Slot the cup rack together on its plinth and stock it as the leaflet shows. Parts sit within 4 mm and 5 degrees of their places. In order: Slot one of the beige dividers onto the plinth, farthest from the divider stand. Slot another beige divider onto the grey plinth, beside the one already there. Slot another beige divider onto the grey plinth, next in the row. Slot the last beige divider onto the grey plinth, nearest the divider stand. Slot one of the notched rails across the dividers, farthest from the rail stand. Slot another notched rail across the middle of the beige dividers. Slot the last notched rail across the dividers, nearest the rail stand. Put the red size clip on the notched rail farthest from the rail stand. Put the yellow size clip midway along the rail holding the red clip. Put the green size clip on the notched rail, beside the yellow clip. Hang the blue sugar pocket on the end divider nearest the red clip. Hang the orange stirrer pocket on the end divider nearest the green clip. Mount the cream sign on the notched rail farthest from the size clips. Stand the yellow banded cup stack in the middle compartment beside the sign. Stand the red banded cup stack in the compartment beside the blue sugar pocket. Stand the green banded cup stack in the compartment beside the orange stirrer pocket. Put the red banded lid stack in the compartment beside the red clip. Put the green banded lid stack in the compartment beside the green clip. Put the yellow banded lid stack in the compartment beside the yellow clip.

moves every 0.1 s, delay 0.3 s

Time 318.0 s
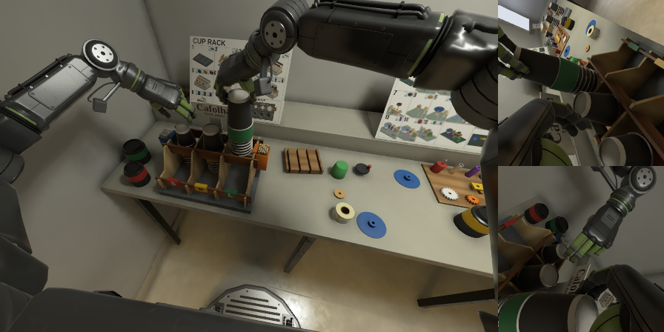C550 R497572363510591540402501522054t515512624i524582625m506579626r490543556l478541551e578526297 L448593373509591540402500522063t515492624i524414625m507414626r490459566l479461559e394560294 E508550

R501511498
R501511499
R501511498
R501512498
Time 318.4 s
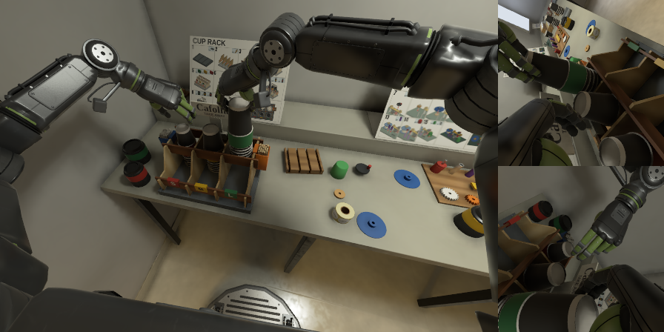C550 R497577363510591540402501522054t515512624i524582625m506579626r490543556l478541551e579529298 L448593373509591540402500522063t515492624i524414625m507414626r490459566l479461559e394560294 E508550

R501511499e498503502
R501509499
R501506498
hold
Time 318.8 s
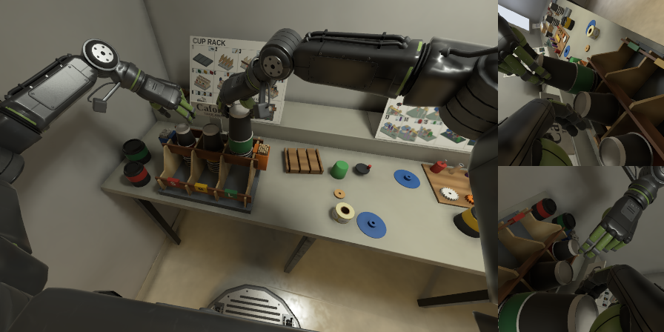C550 R497583363510591540402501522053t515512624i524582625m506579626r490543556l478541551e579532299 L448593373509591540402500522063t515492624i524414625m507414626r490459566l479461559e394560294 E508550

hold
hold
R501501499
R501505499t502522497i498488499
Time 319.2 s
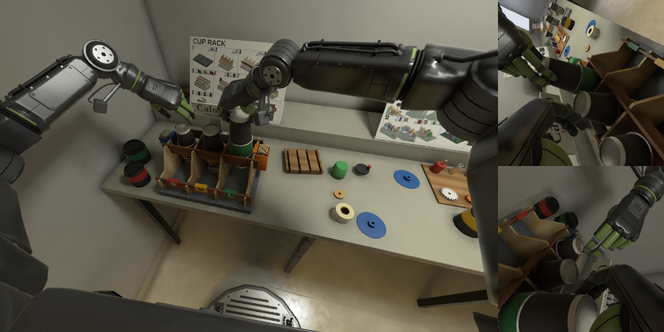C550 R497587363510591541402501522053t515512624i524582625m506579626r490543556l478541551e579532299 L448594373509591540402500522063t515492624i524414625m507414626r490459566l479461559e394560294 E508550

R501511498
R501513497
R502514497
R502514498
